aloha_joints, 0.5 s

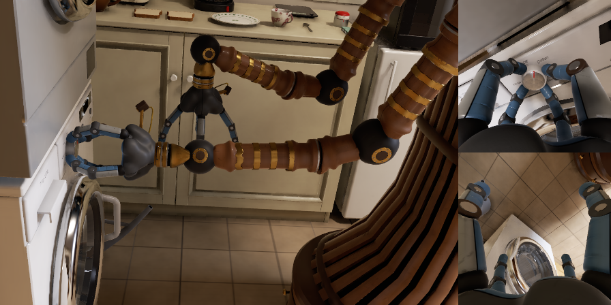R joints 2 14 -14 97 4 -111 -77, 623 -148 662, 0 0 -100, 0 100 0, 195, tips 0 -110 179, 109 0 179, 0 109 179, -109 0 179. L joints -44 17 48 75 -45 4 140, 911 155 774, 100 0 0, 0 -95 31, 43, tips 0 32 178, 34 0 179, 0 -31 178, -29 0 178. Torso joints 281. Camera 667 1180 1308, -9 -89 -45, -99 6 9
[-0.771, 0.302, 0.839, 1.309, -0.786, 0.071, 2.449, 0.22, 0.000, 0.032, 0.178, 0.034, 0.000, 0.179, 0.000, -0.031, 0.178, -0.029, 0.000, 0.178, 0.035, 0.251, -0.248, 1.701, 0.064, -1.942, -1.342, 1.00, 0.000, -0.110, 0.179, 0.109, 0.000, 0.179, 0.000, 0.109, 0.179, -0.109, 0.000, 0.179, 0.281]

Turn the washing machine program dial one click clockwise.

[-0.790, 0.307, 0.866, 1.312, -0.870, 0.068, 2.306, 0.14, 0.000, 0.012, 0.169, 0.006, 0.001, 0.164, 0.000, -0.004, 0.164, -0.005, 0.000, 0.164, 0.035, 0.251, -0.248, 1.701, 0.064, -1.942, -1.342, 1.00, 0.000, -0.110, 0.179, 0.109, 0.000, 0.179, 0.000, 0.109, 0.179, -0.109, 0.000, 0.179, 0.281]
